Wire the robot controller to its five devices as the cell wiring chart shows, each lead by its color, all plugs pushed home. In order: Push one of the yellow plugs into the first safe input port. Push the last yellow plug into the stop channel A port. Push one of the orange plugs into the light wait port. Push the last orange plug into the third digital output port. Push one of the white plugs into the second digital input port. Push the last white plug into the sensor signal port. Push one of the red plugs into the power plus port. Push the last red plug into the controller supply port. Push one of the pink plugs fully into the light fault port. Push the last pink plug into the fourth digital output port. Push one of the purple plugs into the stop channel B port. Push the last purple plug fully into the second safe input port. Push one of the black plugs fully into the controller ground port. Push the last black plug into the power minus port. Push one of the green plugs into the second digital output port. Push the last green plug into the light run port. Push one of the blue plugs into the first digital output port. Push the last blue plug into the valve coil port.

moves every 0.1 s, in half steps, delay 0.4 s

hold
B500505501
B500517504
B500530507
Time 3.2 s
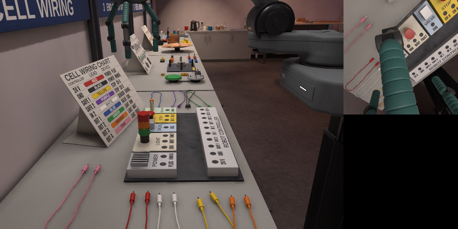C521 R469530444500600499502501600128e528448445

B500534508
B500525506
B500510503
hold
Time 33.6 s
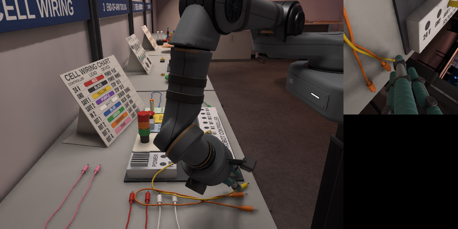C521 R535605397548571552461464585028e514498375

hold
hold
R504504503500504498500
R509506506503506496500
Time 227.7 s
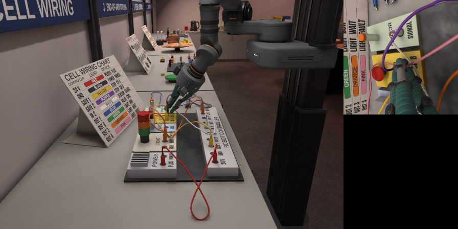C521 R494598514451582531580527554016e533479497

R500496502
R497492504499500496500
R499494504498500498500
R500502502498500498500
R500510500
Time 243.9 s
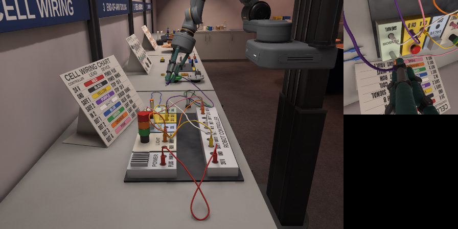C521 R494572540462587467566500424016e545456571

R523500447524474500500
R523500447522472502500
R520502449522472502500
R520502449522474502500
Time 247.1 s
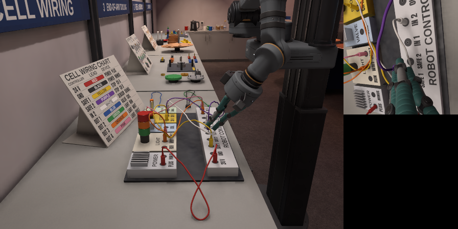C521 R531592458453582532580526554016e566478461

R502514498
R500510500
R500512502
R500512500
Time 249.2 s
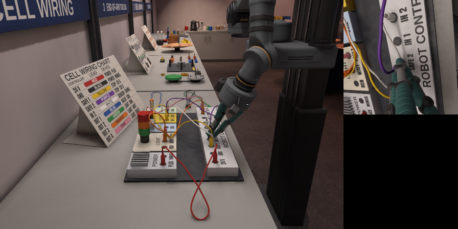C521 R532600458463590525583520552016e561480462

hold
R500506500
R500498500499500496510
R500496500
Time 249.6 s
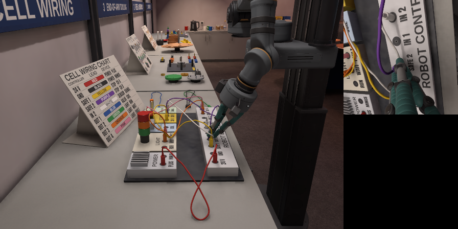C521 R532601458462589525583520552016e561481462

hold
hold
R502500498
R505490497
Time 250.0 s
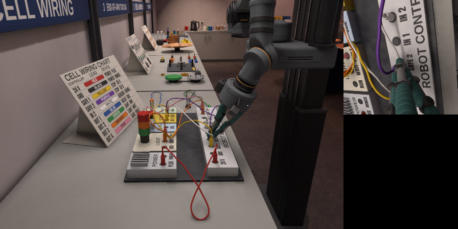C521 R532601457464590525583520552018e561480462

R509476493
R516464490
R516462490
R509476493
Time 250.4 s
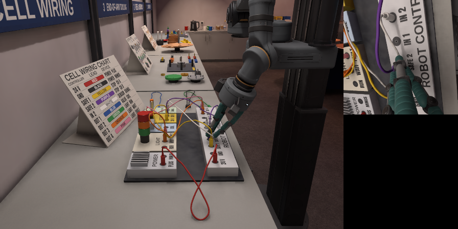C521 R532600458464590524584519552026e560480463

hold
hold
hold
hold
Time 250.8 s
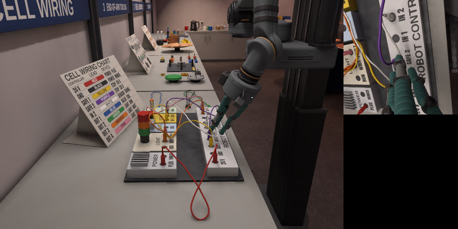C521 R535593456464590524583519552028e563474464

R498504502501500504500
R495510503503500507500
R493518505504500511500
R491524507504500515500
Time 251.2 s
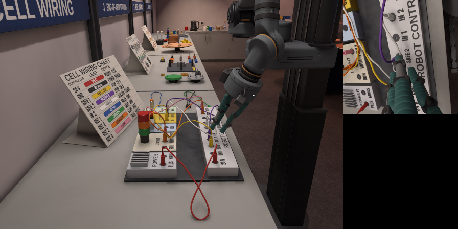C521 R535593455464590524583519552028e563473464

R489526506504500513500
R489524508502500511500
R491518507
R493512505
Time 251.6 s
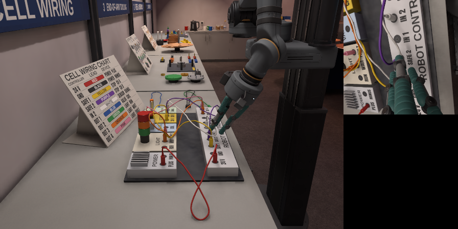C521 R534595456460588526583522552028e565476461

R497506504
R500502502
hold
R500500500500500500486
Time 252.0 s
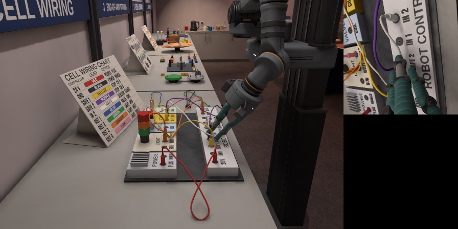C521 R532600458453584528581527552028e566483458

hold
hold
hold
hold
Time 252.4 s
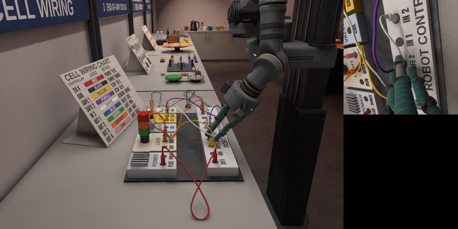C521 R532601458453584528581527552028e566484458

hold
R500500500500500500492
R500500500500500500492
R500500500500500500492
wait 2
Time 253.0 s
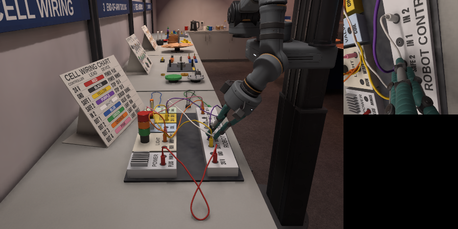C521 R532601458453584528581527552016e566484458

hold
R502506500
R502512500
R502514498
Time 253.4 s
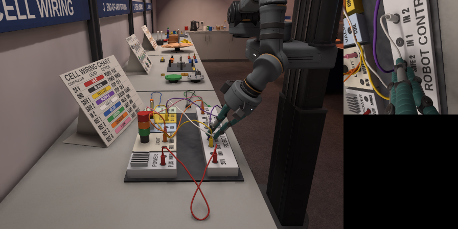C521 R532601458453584528581528552016e566484458

R500518498
R500518498499500496500
hold
hold
hold
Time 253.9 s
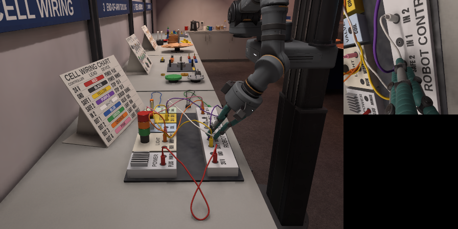C521 R532601458452583528580528553016e567485458

R502512500
R502514500
hold
hold
R500504500
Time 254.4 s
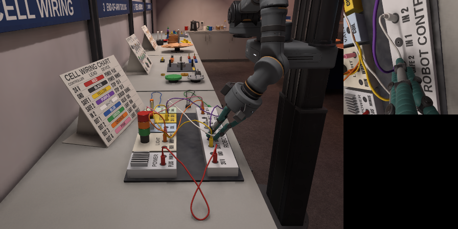C521 R532602458452583528580528553016e567485458

R500496500
R502494500
hold
hold
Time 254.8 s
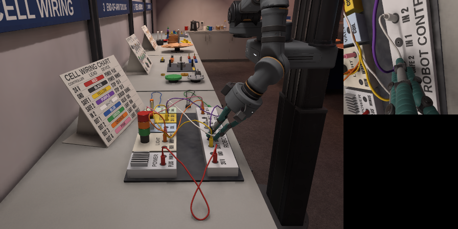C521 R532602458452583528580528553016e567486457

R502494498500500500512
hold
hold
hold
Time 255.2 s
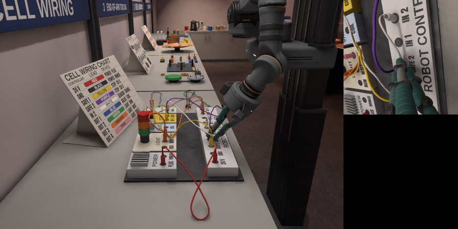C521 R532602458454584528581527552016e566484458

hold
hold
R504494499
R509484495
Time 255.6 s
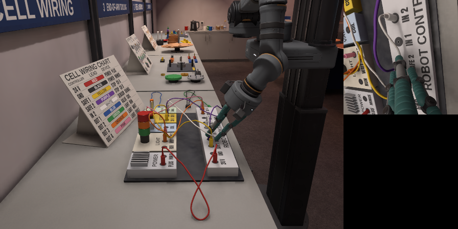C521 R532601458454584527581527553028e566484458

R515470492
R520454491498498502500
R517434497494496501500
R509416508490496500500
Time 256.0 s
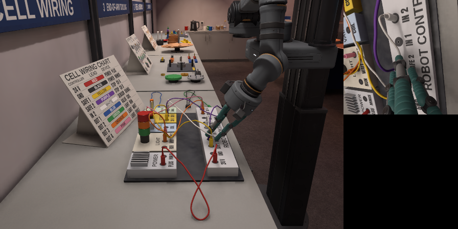C521 R532601458454584528581527552028e566483458

R494414527486500500500
R478424551484504499500
R462444571483508495500
R454464584479512493500
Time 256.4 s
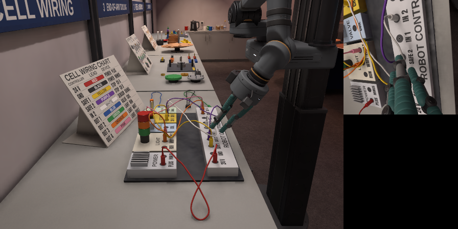C521 R536590456453585524580529553028e570474462

R449478589477516490500e448462619
R449488589478518488500e450472624
R449494587476520488500e453478614
R450496585476522488500e458482611
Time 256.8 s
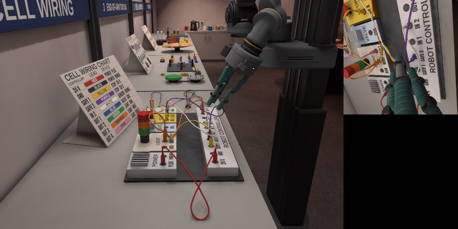C521 R532574466455588514581534547028e565456482

R454498586476522486500
R457500590474522486500
R460498595474522488500
R466498598476520488500
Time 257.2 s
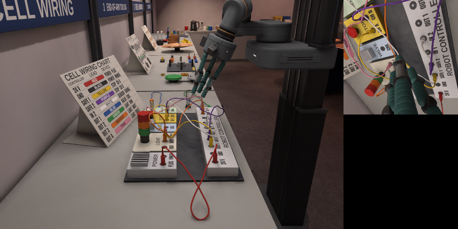C521 R520570485463593502589535530028e555449509

R474498599477520490500
R480500600477520490500
R488498601477520492500
R494498602479522493500
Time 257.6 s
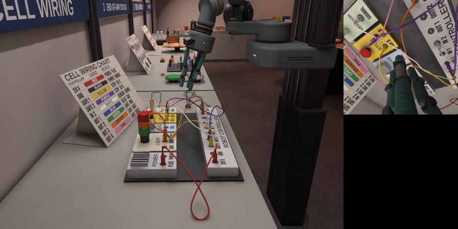C521 R510570505472595489595529508028e548447534

R504502602479522491500
R510506601479522491500
R519514598480522489500
R529526594481524483500
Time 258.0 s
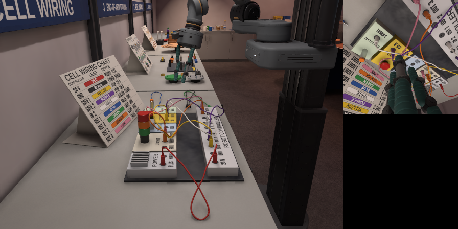C521 R506569527476594476597522488028e547447557

R531542586483524479500
R526556575483522477500
R520570566483518477500
R513582557485514477500
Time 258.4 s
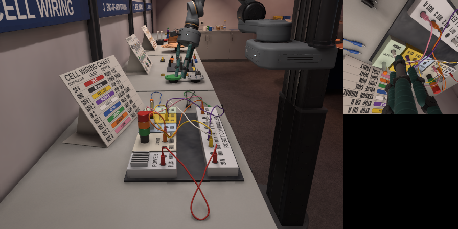C521 R508571550478591465595512470028e547449577

R505584543487510480500
R501576529490504484500
R501560518494500489500
R500542510497500493500
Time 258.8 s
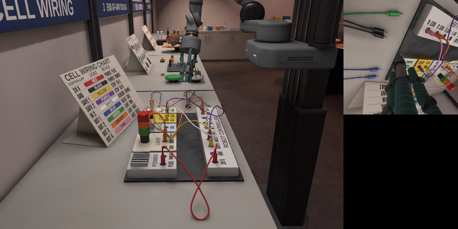C521 R513583567486588455588490454028e539461595

R499524506
R500508502502500500500
hold
hold
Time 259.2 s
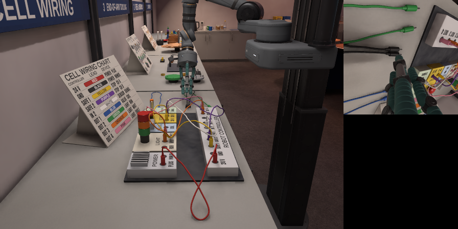C521 R514599574496585447584474453028e529479608

hold
R499500494502500500500
R496500485506500503500
R496500477511498508500
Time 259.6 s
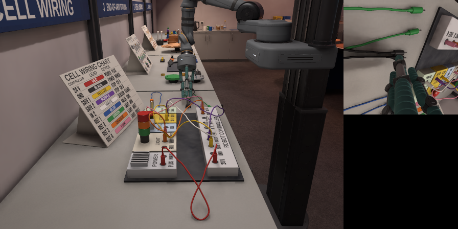C521 R514602575497585447584473453028e528482609

R496502473516498513500e512482453
R497504467519500517500
R498504461523500520500
R497508455523500518500
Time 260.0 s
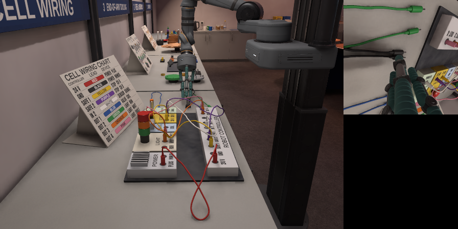C521 R514602573496586448584475452028e527481607

R494514450518500513500
R493522456509500508500
R493528466
R495528483
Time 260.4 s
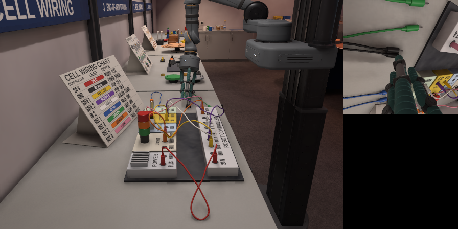C521 R513603566486591461587493451028e532478593

R499524496
R499514504
R500506510
R498502512
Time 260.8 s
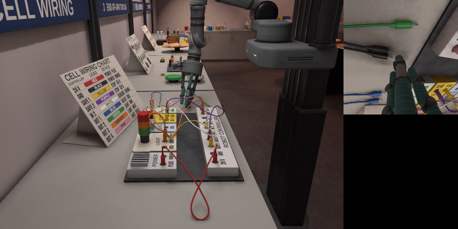C521 R512608557480593469587503451028e537481580

R498500512
R494500509
R491500509
R485500506
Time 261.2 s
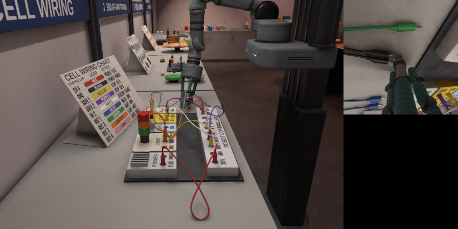C521 R512611557480593469587502451028e536484580

R481500503
R479500503
R475500502
R475500504
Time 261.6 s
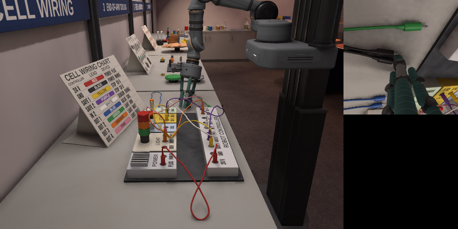C521 R510611560480593469587502451028e534485583

R475500506
R479500505
R487498504
R499482508
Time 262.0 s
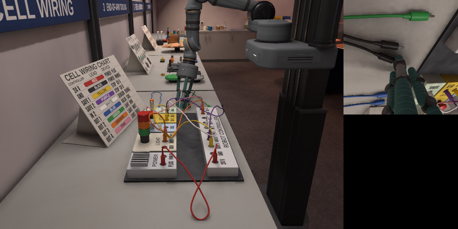C521 R506611560480593469587502451028e531485583

R510468516498502500500
R516468527488506496500
R518478537479510493500
R516488541473512490500
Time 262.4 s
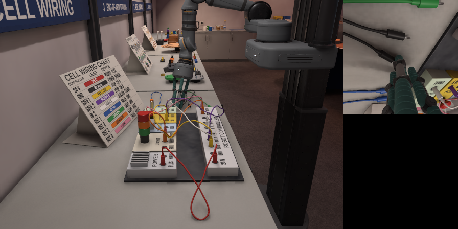C521 R502611561480593469587502451028e528485584

R516494539471514489500
R517496535471514489500
R517498535473514490500
R515500533477510492500
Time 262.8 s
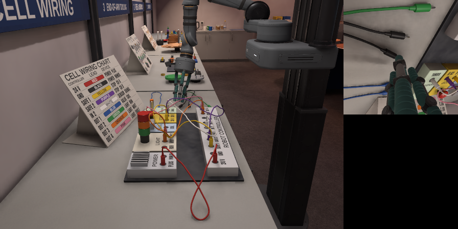C521 R504605567481591463585496447028e529480593

R512502528481508493500
R510502524487506494500
R509500520492504497500
R504500511
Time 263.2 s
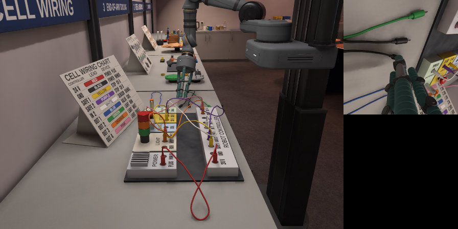C521 R508604575483582446578478441028e530485610

hold
hold
hold
R499504496496502501500
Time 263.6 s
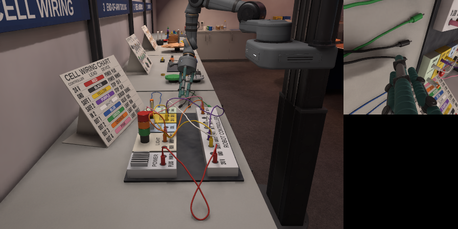C521 R510604581484577438574468441028e533490619

R496508489491506503500
R493514483487510506500
R492518474481512507500
R490520472478512509500
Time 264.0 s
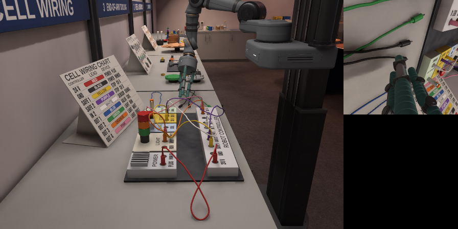C521 R510604581483577438574468440028e533490619

R488520472478514509500
R492518476483512507500
R495514483487508506500
R497514491493506503500
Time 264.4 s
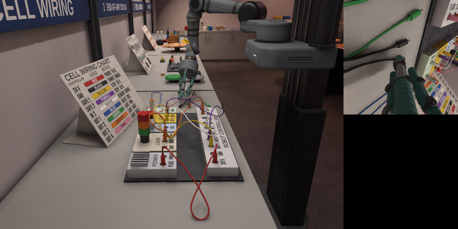C521 R509607577477569432571464439028e534498622

R500516498
R500510500500500500500
R500510500500500498490
R500510500502500498490
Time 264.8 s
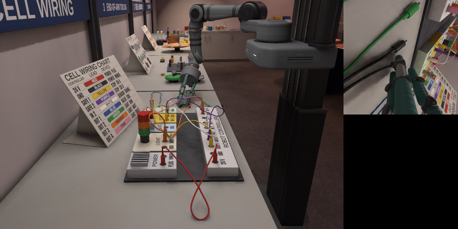C521 R507611572468558425568459439028e535509624

R500510500502500498490
R502508498502498498490
hold
hold
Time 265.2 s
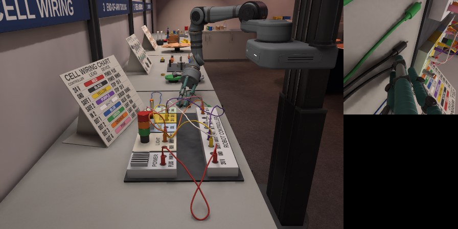C521 R507612572466556425568459439028e535512625

R503504496500500498496
R503504496500500498490
hold
hold
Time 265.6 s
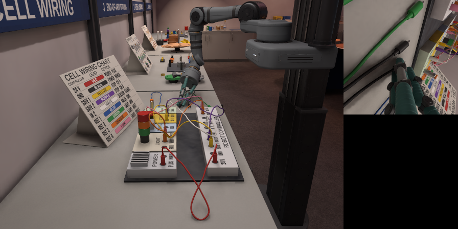C521 R506612572466557425568460439017e535512625

hold
hold
hold
R503492494
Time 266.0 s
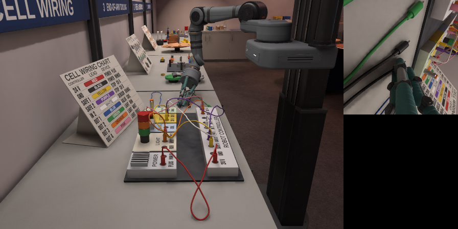C521 R506613572466557425567459438016e535512625

R504478490503498496500
R502456486507498495500
R501438482511494496500
R500422474516488499500
R500412465520484501500
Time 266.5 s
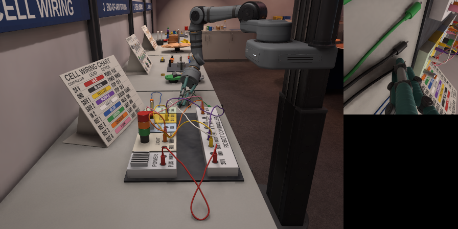C521 R507610571467558426567459438016e535509624

R499410457524480504500
R496416451525478506500
R491426442523476510500
R486438437522474512500
